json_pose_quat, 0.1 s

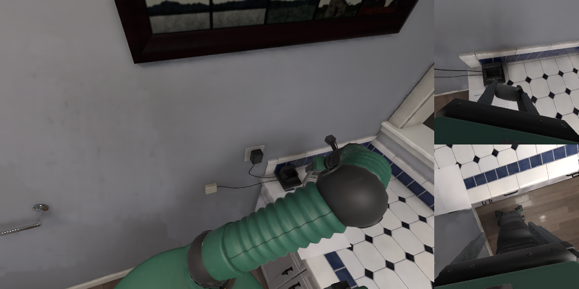R 312 23 239, 0 0 -100, 0 -100 0, 110. L 549 455 175, 16 43 -89, 94 -33 0, 47. Base. Head 77 46. Camera 52 80 820, 15 68 -72, 98 -22 0
{"right": {"position": [0.312, 0.023, 0.239], "rotation": [0.001, 1.000, 0.000, -0.001], "gripper": 0.110}, "left": {"position": [0.549, 0.455, 0.175], "rotation": [0.136, -0.793, -0.560, -0.195], "gripper": 0.047}, "base": [0.000, 0.000, 0.000], "head": [1.349, 0.800]}

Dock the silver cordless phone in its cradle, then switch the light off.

{"right": {"position": [0.311, 0.022, 0.239], "rotation": [0.000, 1.000, 0.000, -0.001]}, "left": {"position": [0.542, 0.470, 0.175], "rotation": [0.145, -0.766, -0.598, -0.187], "gripper": 0.037}}
